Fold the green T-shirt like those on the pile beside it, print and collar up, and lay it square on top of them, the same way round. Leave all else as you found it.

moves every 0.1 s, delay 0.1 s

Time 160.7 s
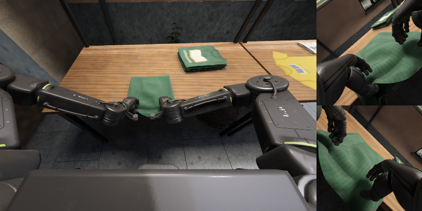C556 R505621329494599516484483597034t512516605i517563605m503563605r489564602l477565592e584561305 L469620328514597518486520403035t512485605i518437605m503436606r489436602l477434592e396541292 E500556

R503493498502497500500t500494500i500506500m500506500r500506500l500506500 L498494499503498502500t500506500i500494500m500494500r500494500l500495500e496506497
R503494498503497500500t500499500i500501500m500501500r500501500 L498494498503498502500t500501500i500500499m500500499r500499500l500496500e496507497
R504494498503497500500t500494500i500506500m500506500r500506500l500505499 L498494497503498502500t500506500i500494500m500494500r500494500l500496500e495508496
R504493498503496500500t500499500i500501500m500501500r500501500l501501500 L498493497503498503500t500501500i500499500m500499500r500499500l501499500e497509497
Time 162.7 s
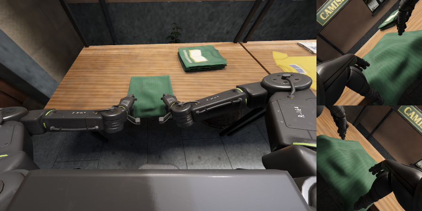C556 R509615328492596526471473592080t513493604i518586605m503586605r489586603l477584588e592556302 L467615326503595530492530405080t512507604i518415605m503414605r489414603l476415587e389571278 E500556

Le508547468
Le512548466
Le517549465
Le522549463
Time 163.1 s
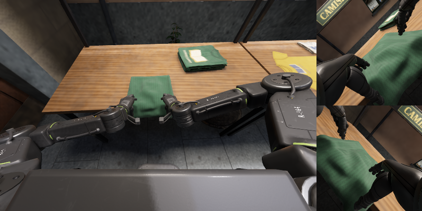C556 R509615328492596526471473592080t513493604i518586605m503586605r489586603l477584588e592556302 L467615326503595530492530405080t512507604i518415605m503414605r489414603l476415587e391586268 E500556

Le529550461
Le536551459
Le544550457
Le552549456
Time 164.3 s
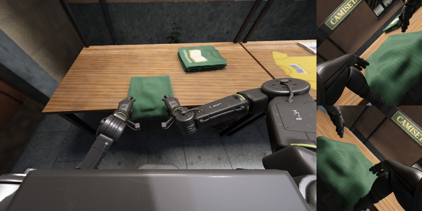C556 R511616326488592538471461587081t513490603i518588605m503589605r489590602l476588586e594561299 L465615323502591542495542409081t512510603i518411604m503411605r489410603l477414587e420618230 E500556

R512503477518500506500e524554455 L496502476518497499500
R512503477518500506500e520542458 L497502476518497499500
R510503477518500506500e516535461 L497503477517497499500
R508503479518499505500e513530463 L497503479517497499500
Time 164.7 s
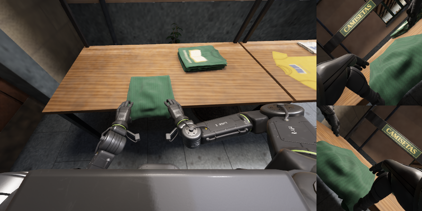C556 R513616320482583553474444578081t513490603i518589604m503590605r489590603l476588586e601577288 L464615317500582558499558418081t512510603i518411604m503411605r489410603l477413586e421615214 E500556

R506504482518499505500e510527465 L498503482517497500500
R505504485517499505500e507525467 L499504485517497500500
R504506488517500505500e504524469 L499506488517497500500e544488461
R502507490517500505500e501523472 L500508490516498501500e536490471
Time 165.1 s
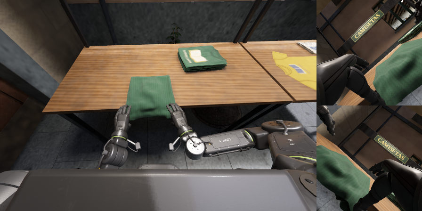C556 R516617315477570567477429567081t513490603i518589604m503590605r489590603l476588586e605586277 L463616312498570572502572430081t512510603i518411604m503411605r489410603l477413586e429611198 E500556

R501509492516500505500e498522474 L501512492515499501500e511493487
R500511493516501505500e496522475 L502514493515499501500e483498503
R500513494515501505500e494522476 L501514494516499501500e465501515
R500515495515501505500e492521477 L501513495517500500500e462503521
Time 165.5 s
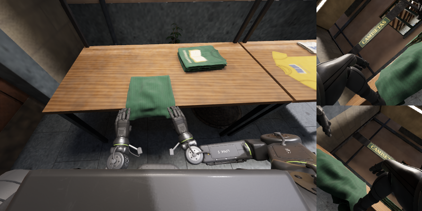C556 R516618313473556578482417553081t513490603i518589604m503589605r489590603l476588586e605593269 L463619310496557582502582443081t512510603i518411604m503411605r489410603l477413586e435608192 E500556

R500515495515501505500e491520478 L500514495516500500500e468504523
R500516496514501505500e490520480 L500515496515500500500
R500517496513501504500e488518483 L500516496514499501500
R500517496512501504500e488517487 L500516496514499501500
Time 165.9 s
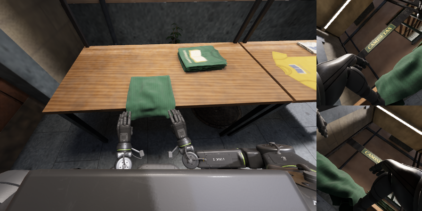C556 R516623312472542586487409540081t513490603i518589604m503589605r489590603l476588586e603599262 L463623309495543590502590458081t512510603i518411604m503411605r489410603l477413586e425609198 E500556

R500516497512500503500e487515489 L501516497513499501500
R500516497511500503500e487514491 L501516497512499500500
R500515498510500503500e486514491 L501515498511499500500
R500514498509501503500e486513491 L500514498510499501500
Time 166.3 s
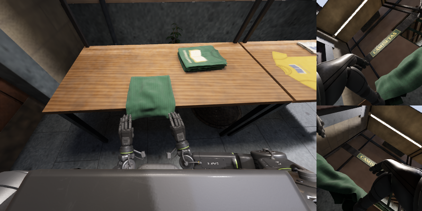C556 R516627311471529591491404528081t513490603i518589604m503589605r489590603l476588586e599604258 L463627308493529595502596471081t512510603i518411604m503411605r489410603l477413586e422611204 E500556

R500512499508501503500e487513489 L500513499508500501500
R500511498507501502500e488512488 L500511499507500501500
R500507499e492508491
Re496505494 L500504499
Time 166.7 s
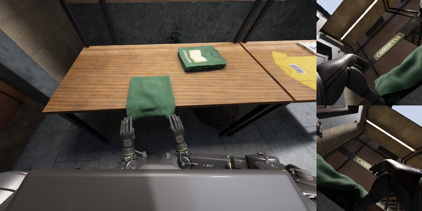C556 R516631311471520594494402519081t513490603i518589604m503589605r489590603l476588586e595608255 L463631308492519598501598481081t512510603i518411604m503411605r489410603l477413586e423614208 E500556

hold
hold
hold
hold
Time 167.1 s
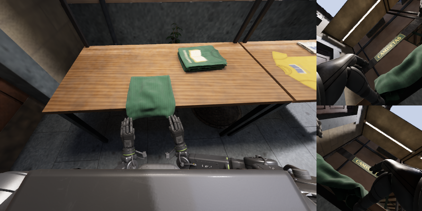C556 R516632311471518594495402517081t513490603i518589604m503589605r489590602l476588586e594609253 L463632308492518598501598483081t512510603i518411604m503411605r489410603l477413586e423614209 E500556

hold
L500499500
Re502503500 Le500504498
Re504506500 Le499507497
Re506509500 Le498510496
Re507511501 L500499499e497513495
Re508513501 Le497515494
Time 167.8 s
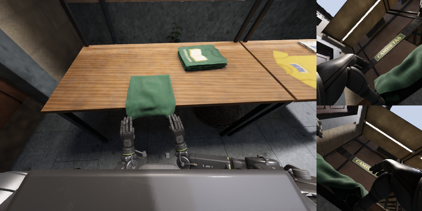C556 R516629311471518594495402517081t513490603i518589604m503589605r489590603l476588586e595608253 L463629308492518598501598482081t512510603i518411604m503411605r489410603l477413586e423613209 E500556

R500499499e508515501 Le497517494
Re509516500 Le497519494
Re509518500 Le497521493
Re509520501 Le497523493
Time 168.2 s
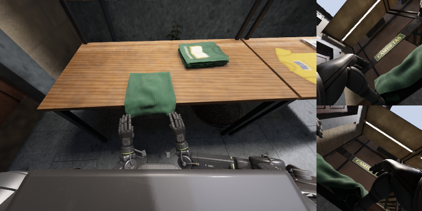C556 R516623311471518594494402517081t513490603i518589604m503589605r489590603l476588586e597606254 L463623308492518598501598482081t512510603i518411604m503411605r489410603l477413586e422612207 E500556

Re509521501 Le498524493
R500499500e509521501 Le498525493
Re508522501 Le499525493
Re508522502 Le500526494
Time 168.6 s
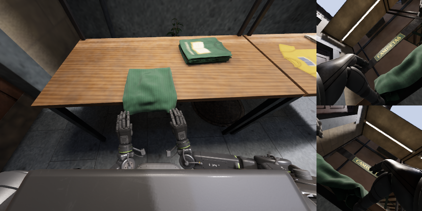C556 R516614311471518594494402517081t513490603i518589604m503589605r489590602l476588586e600603254 L463614308492518598501598482081t512510603i518411604m503411605r489410603l477413586e421610204 E500556

Re508522502 Le501527494
Re507523502 Le502527494
Re506523502 Le502528494
Re506524502 Le504528494
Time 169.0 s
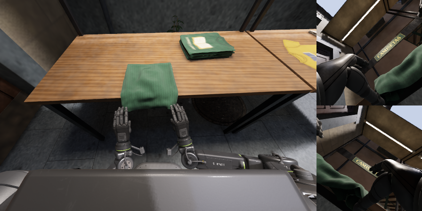C556 R516605311471518594494402517081t513490603i518589604m503589605r489590602l476588586e603601254 L463605308492518598501598482081t512510603i518411604m503411605r489410603l477413586e421609202 E500556

Re505524502 Le505529494
Re505525503 Le506529494
Re504523503 Le507528495
Re503521503 L500500500e507526496
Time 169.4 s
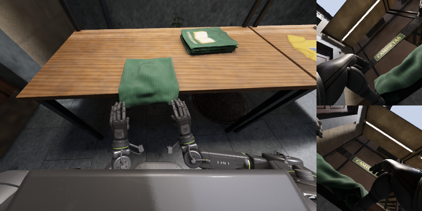C556 R516596311471518594494402517081t513490603i518589604m503589605r489590603l476588586e604599255 L463596308492518598501598482081t512510603i518411604m503411605r489410603l477413586e422608200 E500556

R500500500e503518503 Le507522496
Re502516502 Le506519497
Re501513502 Le506516497
R499501499
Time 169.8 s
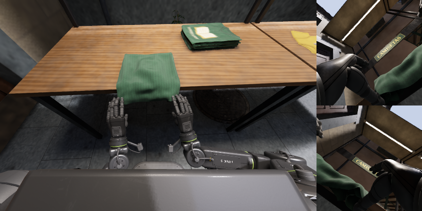C556 R516589311471518594494402517081t513490603i518589604m503589605r489590603l476588586e605598256 L463589308492518598501598482081t512510603i518411604m503411605r489410603l477413586e425609198 E500556

Re501508501 L500501499e503509499
Le502506499
hold
hold
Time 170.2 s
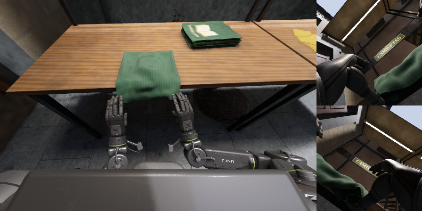C556 R516587311471518594494402517081t513490603i518589604m503589605r489590603l476588586e606598256 L463587308492518598501598482081t512510603i518411604m503411605r489410603l477413586e426609198 E500556

hold
R500501500503500501500 L499501500503500500500
R500503501505500502500e497504496 L499503501505500500500
R500505501508500503500 L500505501508500500500
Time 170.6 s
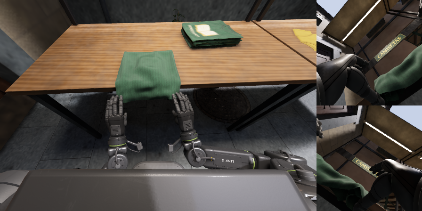C556 R516587311471516594495401516081t513490603i518589604m503589605r489590603l476588586e606599256 L463587308492516598501599484081t512510603i518411604m503411605r489410603l477413586e426609198 E500556

R499507502509500503500e493509492 L500507502510500500500
R499508501511500503500e491511491 L501508502512500501500
R498509502512500503500e489513489 L500509502513500501500
R498510502513500504500e487515489 L500509502514500501500
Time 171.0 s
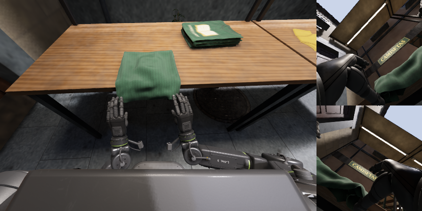C556 R516588312471506595498400506081t513490603i518589604m503589605r489590602l476588586e604601255 L463588309492506600500600494081t512510603i518411604m503411605r489410603l477413586e422611203 E500556

R498510502514501504500e485516490 L500510502515500501500
R499511502515501504500e483516491 L500510503515500501500
R499511502516501504500e481516492 L501511503516500501500
R499511503516501505500e479516493 L501511503516500501500
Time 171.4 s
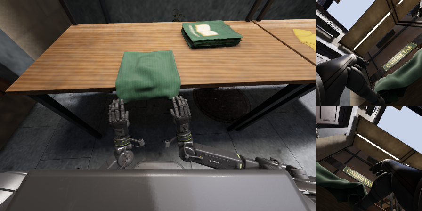C556 R516591313471490595503400491081t513490603i518589604m503589605r489590602l476588586e600605251 L464591309492490599499600510081t512510603i518411604m503411605r489410603l477413586e419612210 E500556

R498512503516500505500e478516494 L501511503516500501500
R498511503515500505500e477516495 L500511504516500501500
R498511503515500504500e476515496 L500510504516500501500
R498510503514501504500e476514496 L500510504515500501500
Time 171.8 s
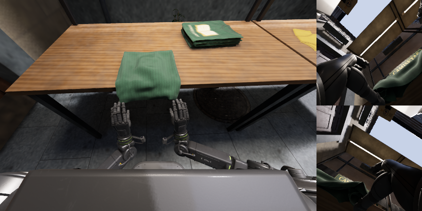C556 R515594313473473592508404474081t513490603i518589604m503589605r489590603l476588586e593610249 L464594310492473596498596527081t512510603i518411604m503411605r489410603l477413586e419615217 E500556

R499510503514501504500e475513497 L501509503514500501500
R499508503513501504500e471515491 L500508503513500501500e512507516
R499508503512501504500e466517482 L500507502513500501500e519508509
R498506502510500503500e462518476 L500506502511500500500e532510499
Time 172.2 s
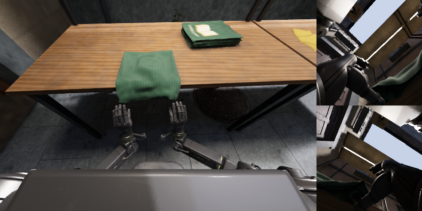C556 R515596314475458587512409460081t513490603i518589604m503589605r489590603l476588586e586615248 L464596311492459591497591541081t512510603i518411604m503411605r489410603l477413586e421617223 E500556

R499507501508500502500e461516473 L501506501509500501500e541510491
Re471511479 Le535508490
L500503500
R500502500501501500500 L500501500
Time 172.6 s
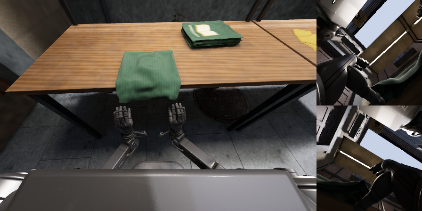C556 R515598315476450583514413452081t513490603i518589604m503589605r489590603l476588586e574620241 L464598312493450586496587550081t512510603i518411604m503411605r489410603l477413586e431620223 E500556

hold
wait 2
R500499499
hold
hold
